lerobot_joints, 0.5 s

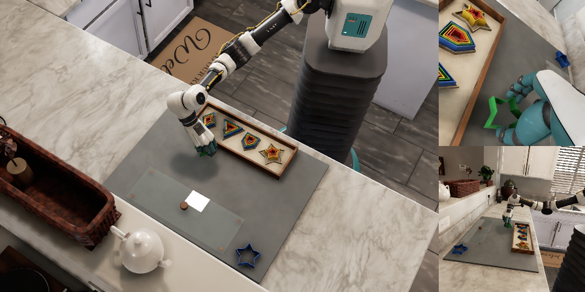R joints 32 45 67 74 -92 -69, 479 -480 72, 1 -1 -100, 53 85 0, 47, tips 16 16 125, 24 79 126, 5 78 125, -10 40 61, -21 39 55. Torso joints 454. Base. Camera 1430 -257 1642, -52 -9 -85, -18 98 1
{"j1.pos": 31.7, "j2.pos": 45.3, "j3.pos": 67.5, "j4.pos": 73.7, "j5.pos": -92.3, "j6.pos": -69.1, "grip.pos": 49, "thumb_x.pos": 15.7, "thumb_y.pos": 16.2, "thumb_z.pos": 124.5, "index_x.pos": 23.9, "index_y.pos": 78.5, "index_z.pos": 125.5, "middle_x.pos": 5.4, "middle_y.pos": 78.3, "middle_z.pos": 125.3, "ring_x.pos": -9.8, "ring_y.pos": 39.9, "ring_z.pos": 61.1, "little_x.pos": -20.6, "little_y.pos": 39.1, "little_z.pos": 55.2, "t1.pos": 453.9, "forward.pos": 0.0, "left.pos": 0.0, "turn_left.pos": 0.0}

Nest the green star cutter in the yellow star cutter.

{"j1.pos": 18.0, "j2.pos": 45.1, "j3.pos": 93.7, "j4.pos": 73.8, "j5.pos": -86.3, "j6.pos": -47.8, "grip.pos": 34, "thumb_x.pos": 14.6, "thumb_y.pos": 23.0, "thumb_z.pos": 123.6, "index_x.pos": 22.9, "index_y.pos": 74.7, "index_z.pos": 124.9, "middle_x.pos": 6.4, "middle_y.pos": 74.2, "middle_z.pos": 124.3, "ring_x.pos": -9.7, "ring_y.pos": 41.4, "ring_z.pos": 57.3, "little_x.pos": -20.6, "little_y.pos": 39.6, "little_z.pos": 52.7, "t1.pos": 453.9, "forward.pos": 0.1, "left.pos": 0.0, "turn_left.pos": 0.0}
